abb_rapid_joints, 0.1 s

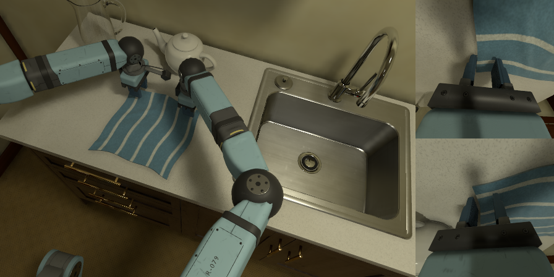R joints 90 18 -101 59 -84 80 -46, 766 -148 30, 0 0 -100, -100 5 0, 32. L joints 86 4 -93 47 89 -85 -50, 776 41 31, 0 0 -100, -100 4 0, 32. Torso joints 257. Camera 232 -321 840, 48 9 -87, 31 -95 7
T_ROB_R: MoveAbsJ [90.1,17.6,-101.5,59.4,-84.0,80.3,-46.1], vmax, fine, tool0;
T_ROB_R: g_MoveTo 32.0;
T_ROB_L: MoveAbsJ [85.9,4.3,-93.1,46.7,89.4,-84.6,-49.7], vmax, fine, tool0;
T_ROB_L: g_MoveTo 32.0;
Set_torso [256.7];

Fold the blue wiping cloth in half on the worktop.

T_ROB_R: MoveAbsJ [89.8,17.7,-101.6,59.4,-84.2,79.9,-46.0], vmax, fine, tool0;
T_ROB_L: MoveAbsJ [85.4,3.9,-93.1,46.1,89.1,-84.2,-49.9], vmax, fine, tool0;
